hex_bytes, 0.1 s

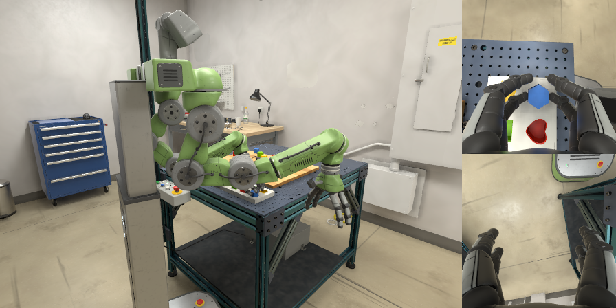R 326 435 831, 0 100 0, -46 0 89, 126, tips 18 -74 147, 18 74 147, -18 74 147, -18 -74 147. L 113 472 1132, 34 86 -37, -73 0 -68, 21, tips 18 20 145, 18 -17 145, -18 -25 147, -18 25 147. Base. Camera 523, 0 25 97, 100 1 0

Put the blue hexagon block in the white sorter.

800800800800800800000800800800800800800800800800800800800800800800800800800BD5800800800800800800800800800800800800800800800
